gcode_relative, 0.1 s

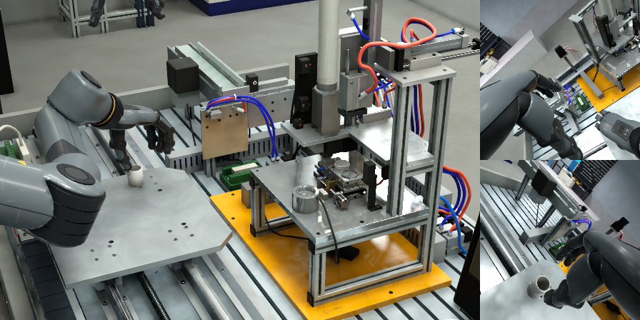R 558 184 65, 16 7 -98, 89 41 18, 56, tips 17 10 124, 27 83 125, 6 84 125, -16 84 121. L 564 222 325, 0 0 -100, -100 0 0, 96, tips 17 13 122, 29 -106 123, 6 -107 125, -18 -107 121. Camera 205 -1131 760, 34 81 -47, 92 -40 -2

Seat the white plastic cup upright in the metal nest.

T1 G91 G1 X0.0 Y0.0 Z0.0 A0.0 B0.0 C0.0 S56.9
